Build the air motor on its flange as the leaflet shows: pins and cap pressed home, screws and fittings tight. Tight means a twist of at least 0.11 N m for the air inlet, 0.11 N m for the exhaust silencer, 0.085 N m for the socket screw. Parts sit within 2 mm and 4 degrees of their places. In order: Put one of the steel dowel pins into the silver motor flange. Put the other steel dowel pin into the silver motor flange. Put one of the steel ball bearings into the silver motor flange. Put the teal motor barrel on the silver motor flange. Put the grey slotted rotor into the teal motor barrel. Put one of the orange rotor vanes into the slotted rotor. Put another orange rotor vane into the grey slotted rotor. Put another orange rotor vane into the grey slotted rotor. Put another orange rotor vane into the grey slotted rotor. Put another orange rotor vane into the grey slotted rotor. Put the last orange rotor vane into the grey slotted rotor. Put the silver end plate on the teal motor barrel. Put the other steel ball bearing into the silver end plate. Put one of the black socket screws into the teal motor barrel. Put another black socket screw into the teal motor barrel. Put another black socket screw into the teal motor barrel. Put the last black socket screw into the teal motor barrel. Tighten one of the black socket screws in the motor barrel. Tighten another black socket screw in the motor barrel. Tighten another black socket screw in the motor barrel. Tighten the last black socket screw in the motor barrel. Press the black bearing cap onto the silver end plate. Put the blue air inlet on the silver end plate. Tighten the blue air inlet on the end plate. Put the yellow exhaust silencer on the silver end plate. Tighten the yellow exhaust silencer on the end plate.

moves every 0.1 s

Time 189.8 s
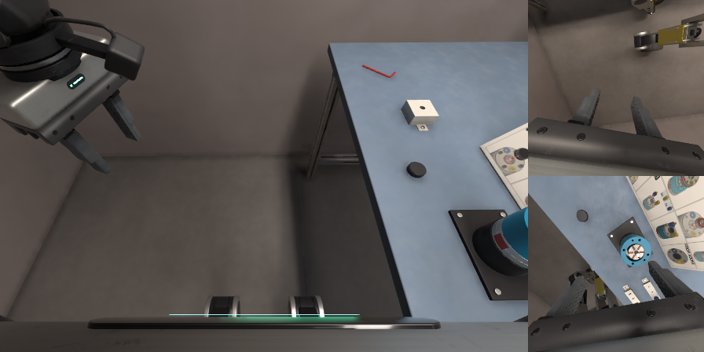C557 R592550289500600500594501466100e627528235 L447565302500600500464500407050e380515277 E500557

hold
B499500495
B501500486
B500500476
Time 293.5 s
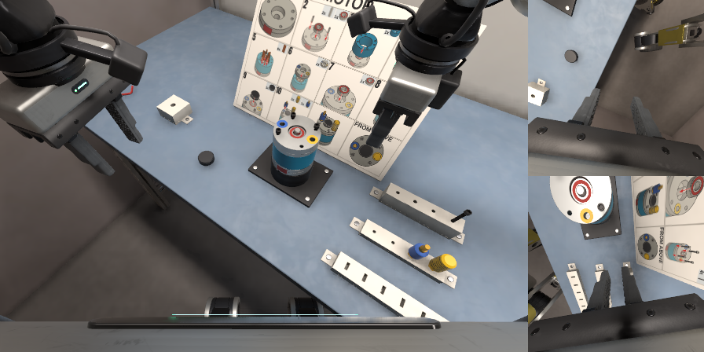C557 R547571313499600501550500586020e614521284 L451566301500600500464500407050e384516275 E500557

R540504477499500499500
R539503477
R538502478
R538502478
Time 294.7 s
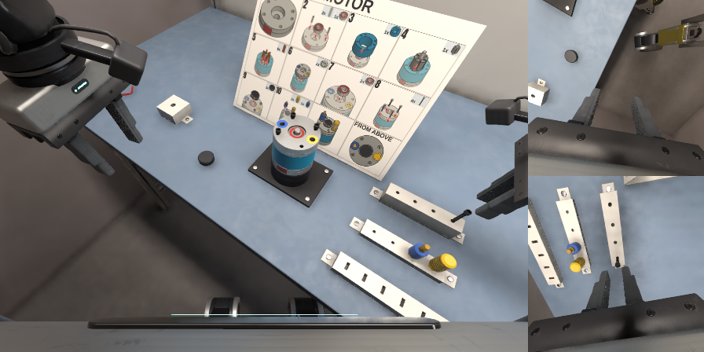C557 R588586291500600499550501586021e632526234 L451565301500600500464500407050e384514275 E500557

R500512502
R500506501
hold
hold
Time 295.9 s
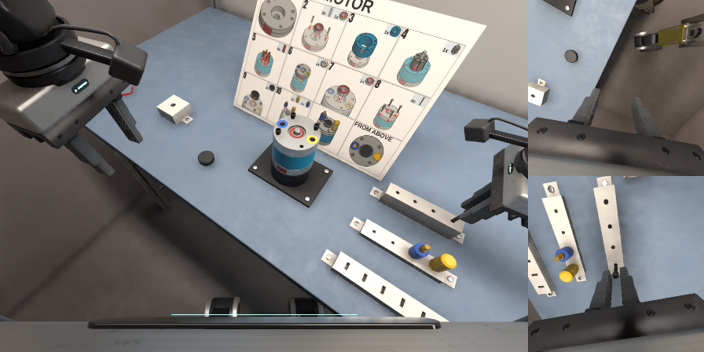C557 R588594292500600500550501586015e632527236 L451566301500600500464500407050e384516275 E500557

hold
hold
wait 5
R500497500
R500494500
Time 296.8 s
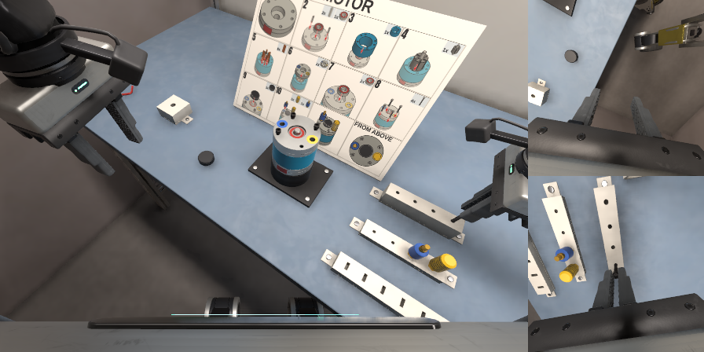C557 R588594292500600500550500586009e632527236 L451566301500600500464500407050e384516275 E500557

R500489500
R499485499
R500479499
R501474500
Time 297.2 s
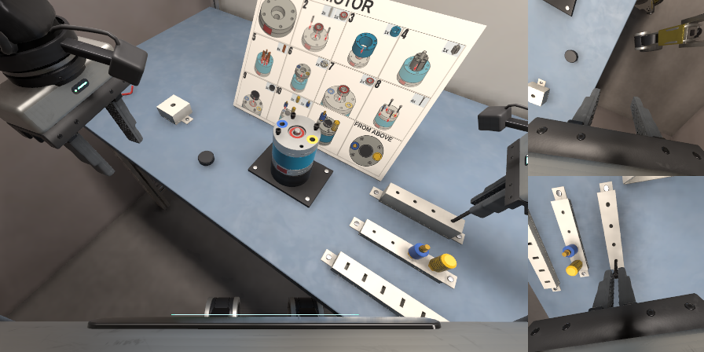C557 R588587292500600501550500586009e632527234 L451566301500600500464500407050e384516275 E500557

R502469501
R500464501
R496462501
R492462502
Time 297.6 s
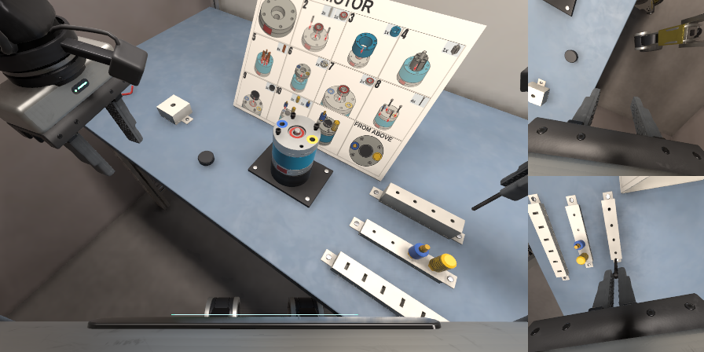C557 R588571292500600501550500586009e632525235 L451565301500600500464500407050e384514275 E500557

R485466506
R477472509
R469479511e495489541 Le501500500
R465484512
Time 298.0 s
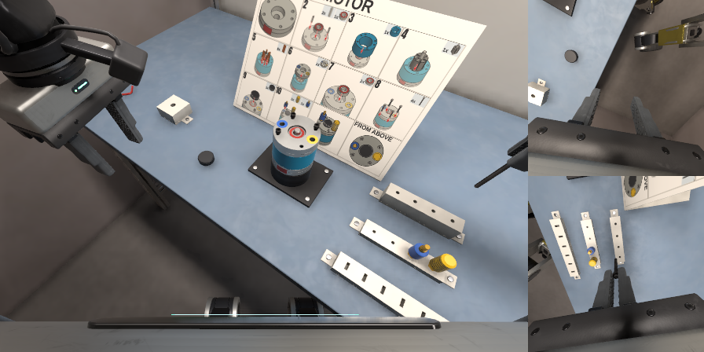C557 R578558295500600500550500586009e630522249 L452565301500600500464500407050e384514275 E500557

R463491512
R462497512
R462498514
R462498515
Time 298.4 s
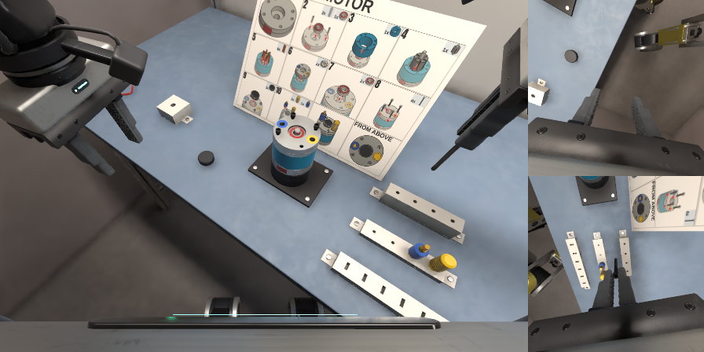C557 R562555301500600500550500586009e624517268 L451565301500600500464500407050e384514275 E500557

R463498514
R463498513e475488534
R462498513
R462498514
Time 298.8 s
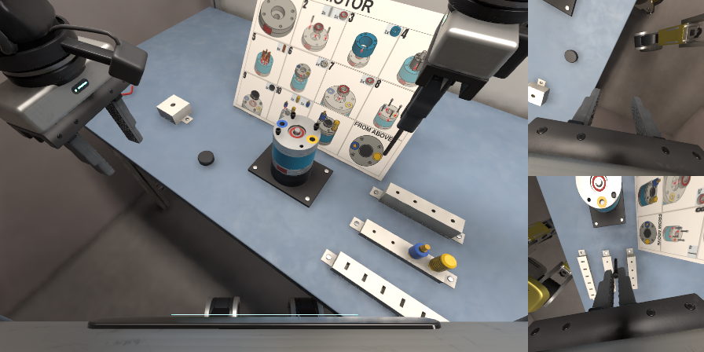C557 R545554307500600500552500586009e612512283 L451564303500600500463500407050e384514278 E500557

R462498514
R463498513
R464498513
R465498514
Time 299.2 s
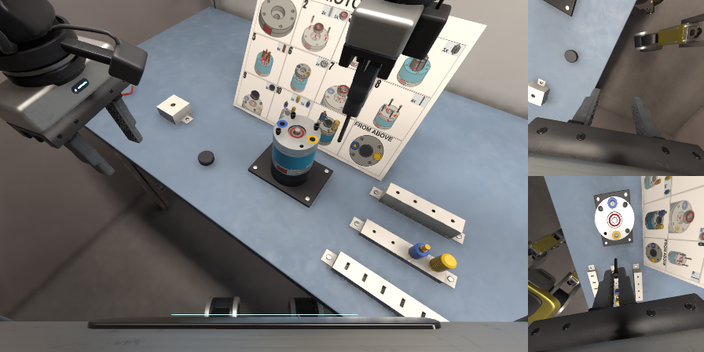C558 R526552309500600500551500586009e595509292 L448564298500600500464500407050e381514272 E500557

R468501512
R474505508
R485510504
R494514501
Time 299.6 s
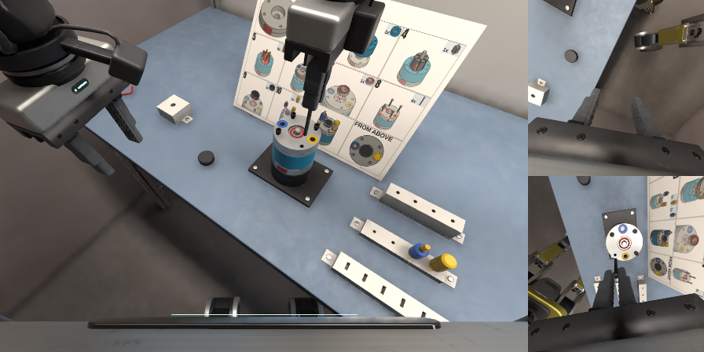C558 R514555313500600500551500586009e585509298 L448564298500600500464500407050e381514272 E500557

R499512500
R499508500
hold
R500501500
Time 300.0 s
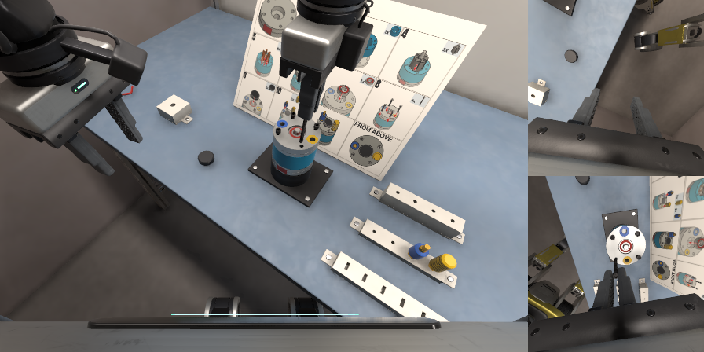C558 R514558313500600500551500586009e584511298 L448564298500600500464500407050e381514272 E500557

hold
hold
R500501500
R500502499
R501502499
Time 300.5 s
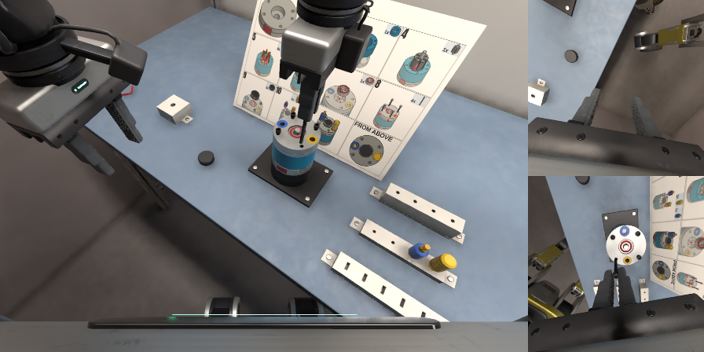C558 R514559313500600500551500586009e584511298 L448564298500600500464500407050e381514272 E500557

R501503500
R500503500
R500503500
hold
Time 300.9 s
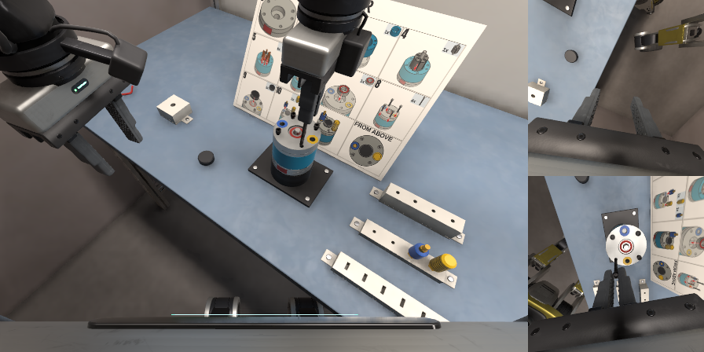C558 R514560313500600500551500586009e585512298 L448564298500600500464500407050e381514272 E500557

hold
hold
R501500500
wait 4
R500501499
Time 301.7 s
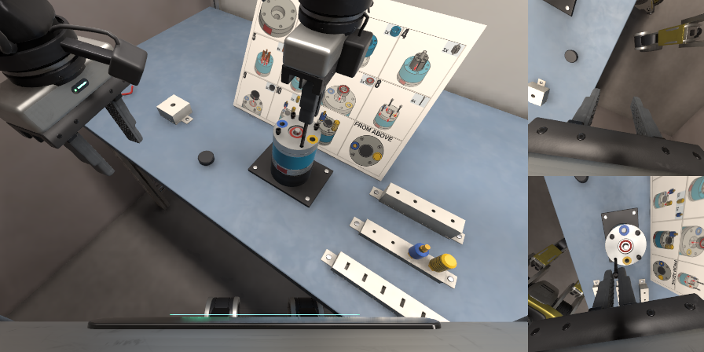C558 R514560313500600500551500586009e585512298 L448564298500600500464500407050e381514272 E500557

hold
R501501500
R501502500
R500502500
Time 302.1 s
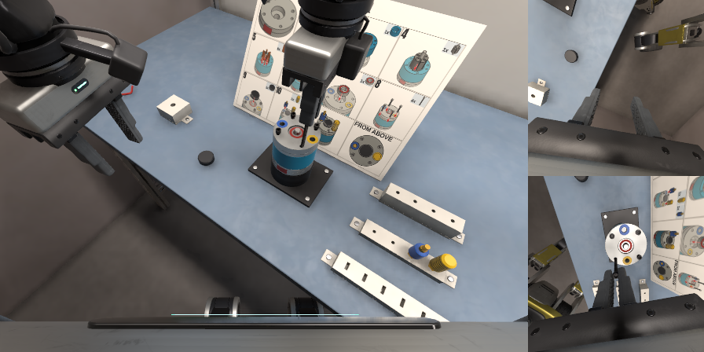C558 R515561312500600500551500586009e585512298 L448564298500600500464500407050e381514272 E500557

R500502500
R500502500
R500502500
R500503500e500498500
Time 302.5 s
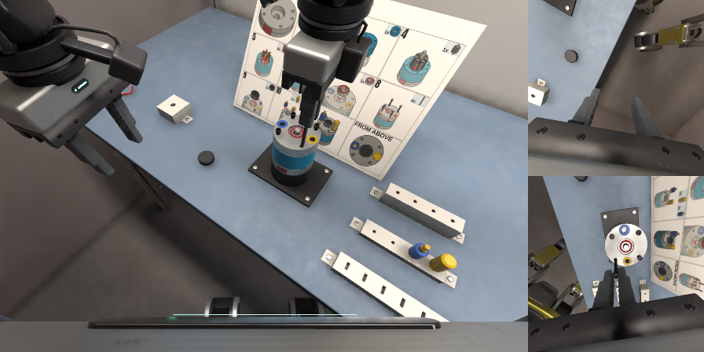C558 R515562312500600500551500586009e585513298 L448564298500600500464500407050e381514272 E500557

R500505500
R500505500
R500506499
R500506499
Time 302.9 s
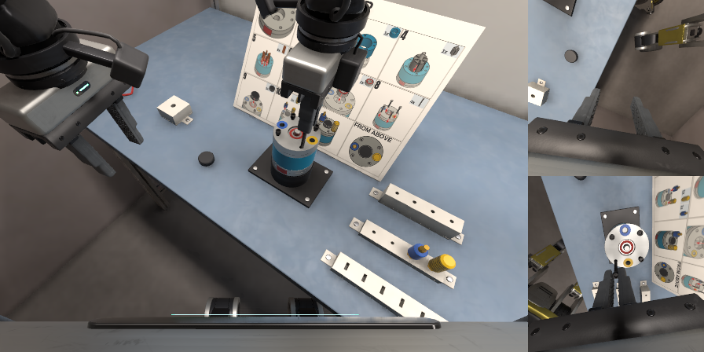C557 R517567316500600500550500586009e588516303 L451566301500600500464500407050e384516275 E500557

R500506500
R501505500
R500504500
R500504500
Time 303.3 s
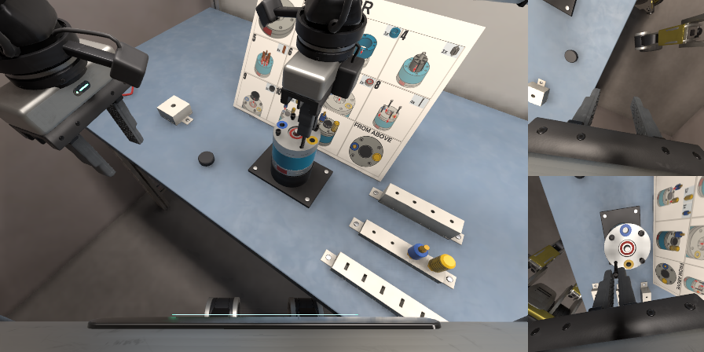C557 R518569316500600500550500586009e589517303 L451566301500600500464500407050e384516275 E500557

R500505500
R500505500
R500505500
R500505501
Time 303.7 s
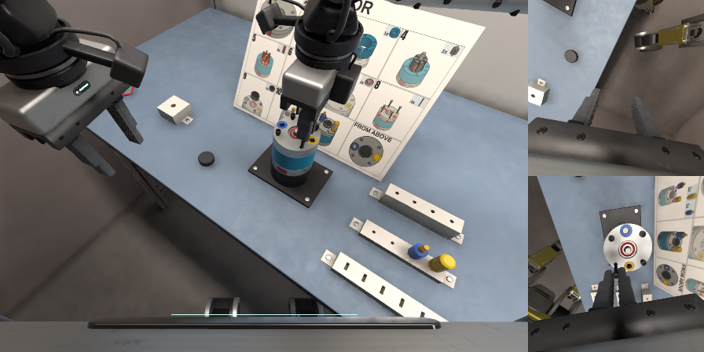C557 R518571316500600500550500586009e589518303 L451566301500600500464500407050e384516275 E500557

R500506501
R500506500
R500506500
R500505501
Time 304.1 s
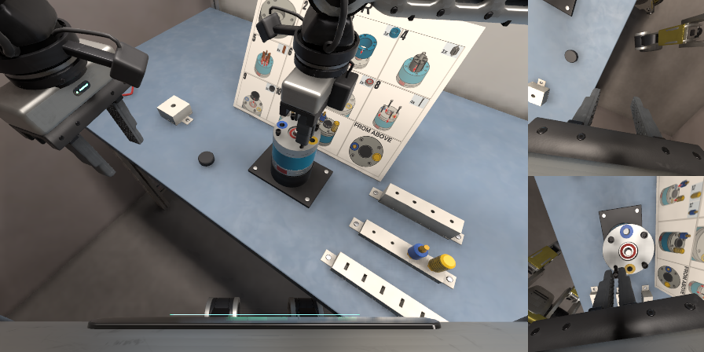C557 R518574316500600500550500586009e589519303 L451566301500600500464500407050e384516275 E500557

R499505501
R499506500
R500506499
R500505499
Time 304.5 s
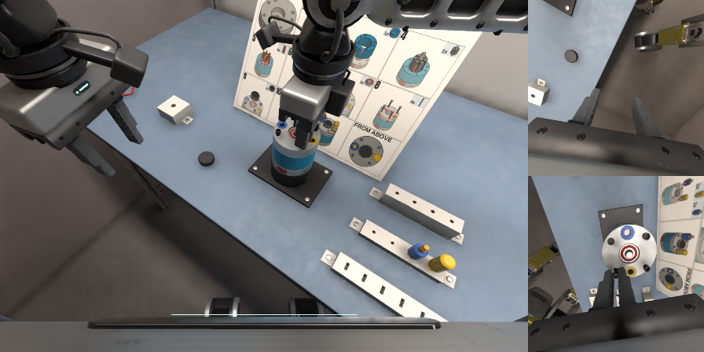C557 R517576316500600500550500586009e588521303 L451566301500600500464500407050e384516275 E500557

R500505500
R500504501
R500503501
R500502500
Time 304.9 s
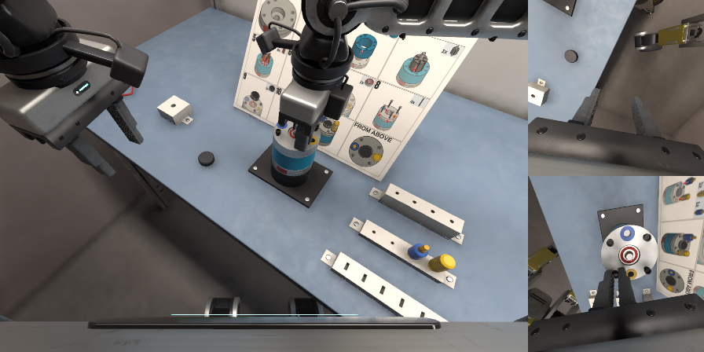C557 R517578317500600500550500586009e589522303 L451566301500600500464500407050e384516275 E500557

R500502500
R500502500
R501502500
hold
hold
R500500500
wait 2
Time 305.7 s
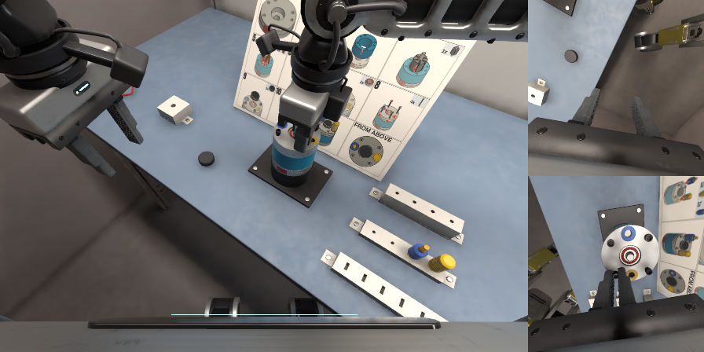C557 R517578317500600500550500586009e588522304 L451566301500600500464500407050e384516275 E500557

hold
R500500500500500500515
R500500500500500500506
hold
hold
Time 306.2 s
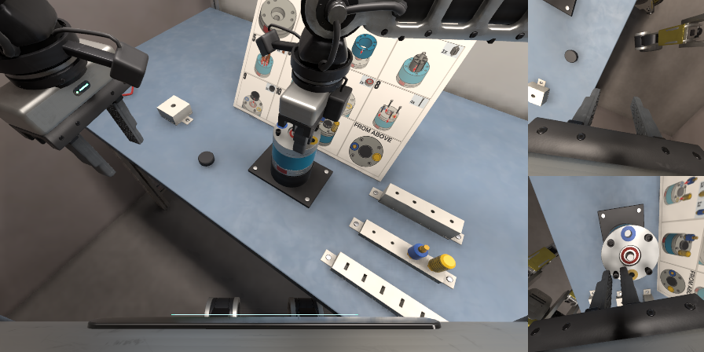C557 R517578317500600500550500586015e588522304 L451566301500600500464500407050e384516275 E500557

hold
hold
R501499500
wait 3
R500500500499500500496
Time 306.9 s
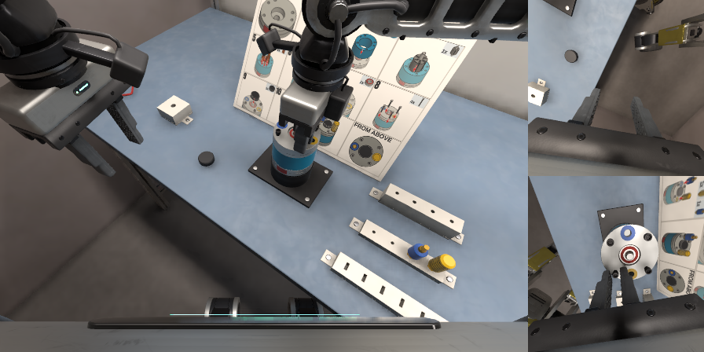C557 R517578317500600500550500587015e589522303 L451566301500600500464500407050e384516275 E500557

hold
R500500500500500500497
R500500500500500500497
hold
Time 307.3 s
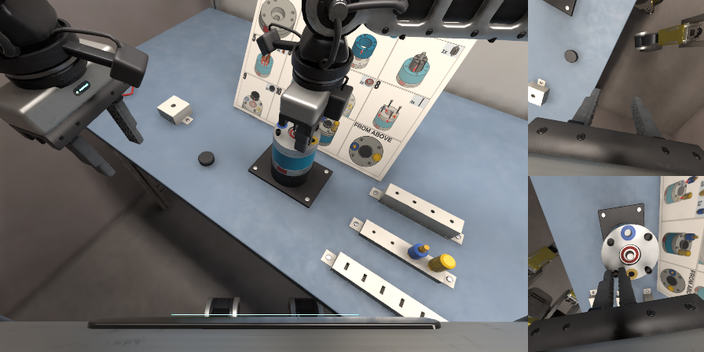C557 R517578316500600499550501587009e589522303 L451566301500600500464500407050e384516275 E500557

hold
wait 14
R500500500501503500500
R500500500501509500500
R500500500500513500500
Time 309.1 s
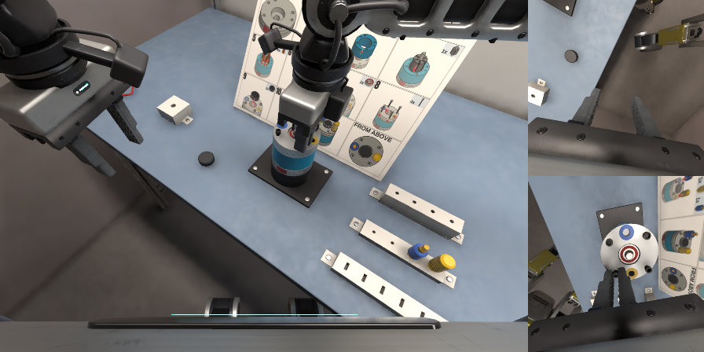C557 R517578316500600500555500583009e589522303 L451566301500600500464500407050e384516275 E500557

R500500500500515499500
R500500500500516499500
R500500500500515500500
R500500500500515500500
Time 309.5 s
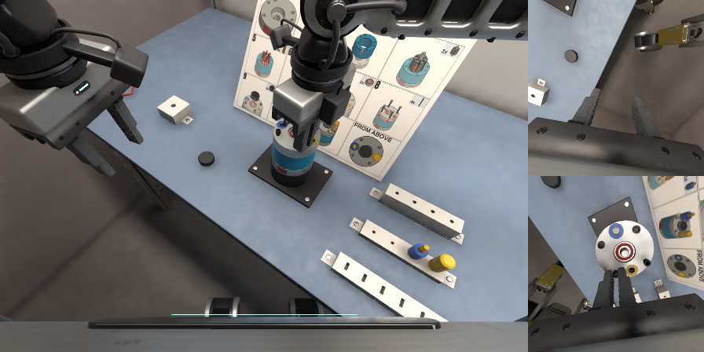C557 R517578316500600500573500568009e588522304 L451566301500600500464500407050e384516275 E500557

R500500501500515500500
R500500501500515500500
R500500500500515500500
R500500500500515500500
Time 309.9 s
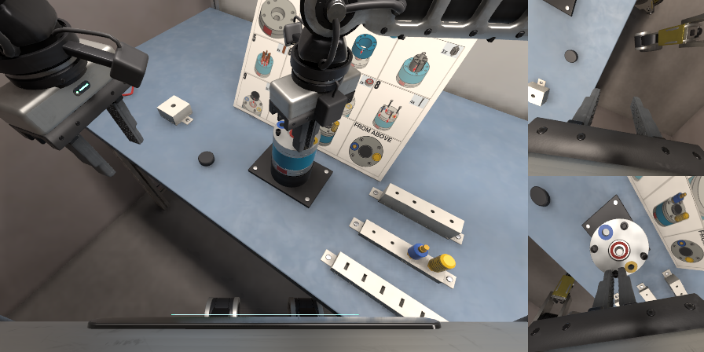C557 R518577316500600500587500550009e589520303 L451565301500600500464500407050e384515275 E500557

R500500500500515500500
R500500500500515500500
R500500501500515500500
R500500501500515500500
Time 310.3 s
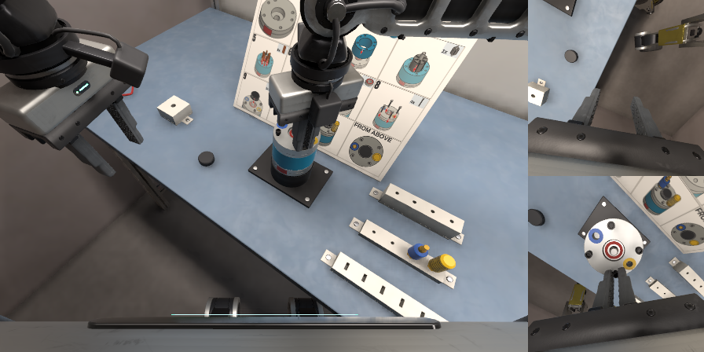C557 R517578316500600499596500528009e588522304 L451566301500600500464500407050e384516275 E500557

R500500501500515500500
R500500500501515500500
R500500500501515500500
R500500500500513500500
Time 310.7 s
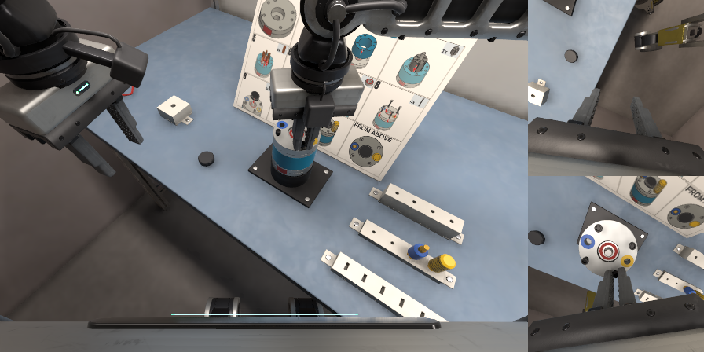C557 R517578316500600500600500506009e588521304 L451566301500600500464500407050e384516275 E500557

hold
hold
R500500500500501500500
R500500500500512500500
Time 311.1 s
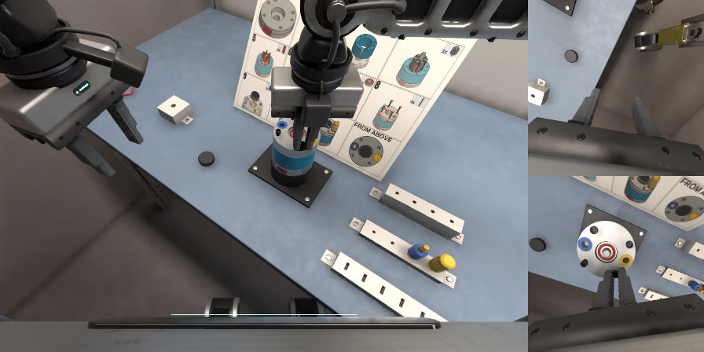C557 R517578316500600500600500499009e588521304 L451566301500600500464500407050e384516275 E500557

R499500500500527500500
R499500500500534500500
R499500500500535500500
R499500500500535500500
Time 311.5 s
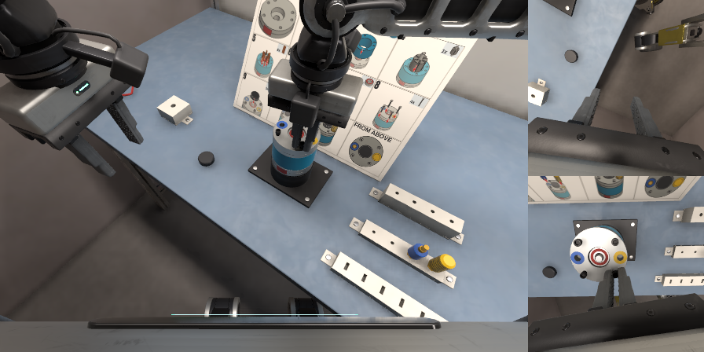C557 R517577316500600500589500454009e588520303 L451565301500600500464500407050e384515275 E500557

R500500500500536500500
R500500500500536500500
R500500500500536500500
R500500500500534500500
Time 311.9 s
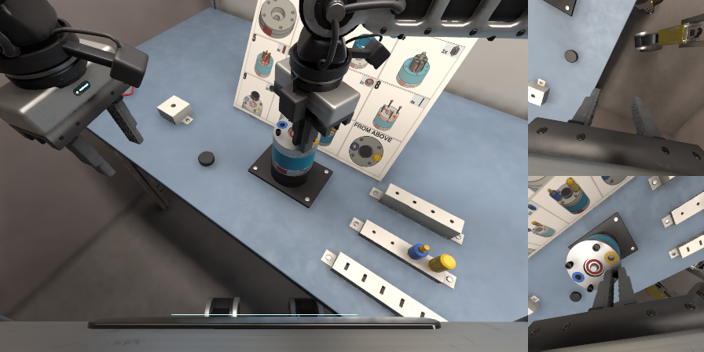C557 R517578316500600500552500415009e588521304 L451566301500600500464500407050e384516275 E500557

R500500500500523500500
R500500500500509500500
hold
R500500500500500500500
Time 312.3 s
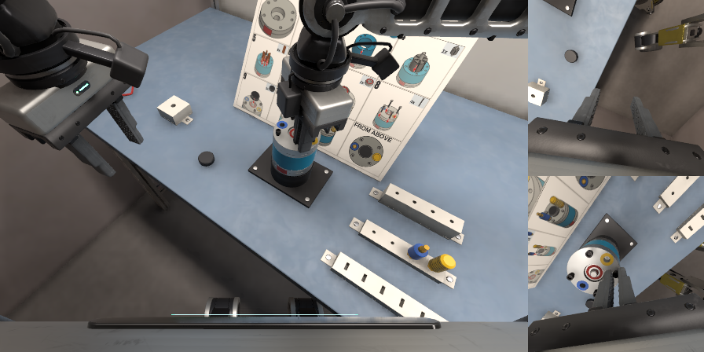C557 R517578316500600500534500406009e588521304 L451566301500600500464500407050e384516275 E500557

R500500500500500500507
hold
hold
hold
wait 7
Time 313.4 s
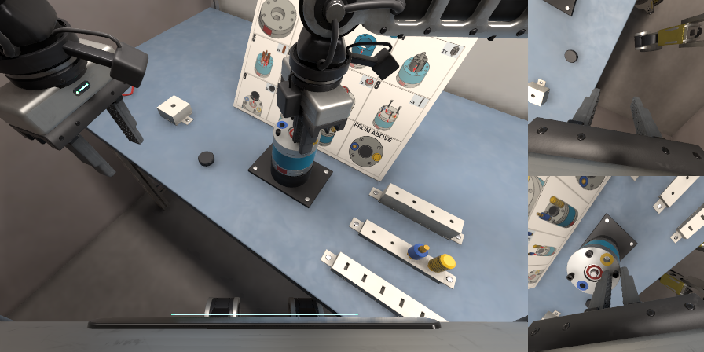C557 R517578316500600500534500406016e588521304 L451566301500600500464500407050e384516275 E500557

R500500500500495500500
R500500500500483500500
R500500500500474500500
R501500500500470500500
